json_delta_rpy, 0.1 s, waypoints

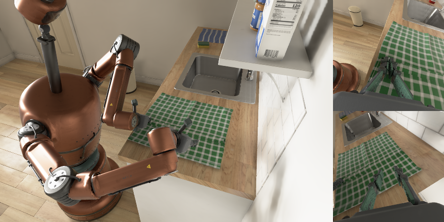R 795 -46 1034, 22 69 -69, 96 -30 0, 39. L 533 100 937, 0 75 -67, 100 0 0, 2. Camera 895 -621 1721, -25 70 -67, 95 33 -1

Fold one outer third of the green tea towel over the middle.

{"right": {"position": {"x": 0.0, "y": -0.2, "z": 0.0}, "rotation": {"roll": -0.8, "pitch": -0.4, "yaw": 0.0}}, "left": {"position": {"x": 0.8, "y": 11.6, "z": 14.4}, "rotation": {"roll": -25.0, "pitch": -0.2, "yaw": -0.1}, "grip": 0.00}}
